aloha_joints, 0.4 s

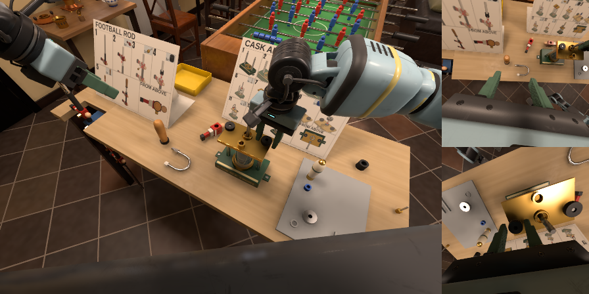R joints 104 38 -83 107 -97 93 -71, 476 -160 178, 0 0 -100, 66 75 0, 36. L joints 107 53 -65 108 -93 80 9, 543 207 324, 35 -36 -87, -71 -71 0, 60. Torso joints 430. Base. Camera 174 -7 581, 58 -6 -81, -10 -100 0
[1.868, 0.922, -1.136, 1.891, -1.621, 1.396, 0.164, 0.54, 1.823, 0.661, -1.445, 1.860, -1.691, 1.631, -1.235, 0.33, 0.430, 0.000, 0.000, 0.000]

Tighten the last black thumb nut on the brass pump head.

[1.869, 0.922, -1.135, 1.891, -1.621, 1.397, 0.164, 0.54, 1.856, 0.663, -1.483, 1.863, -1.673, 1.606, -2.119, 0.33, 0.429, 0.000, 0.000, 0.000]
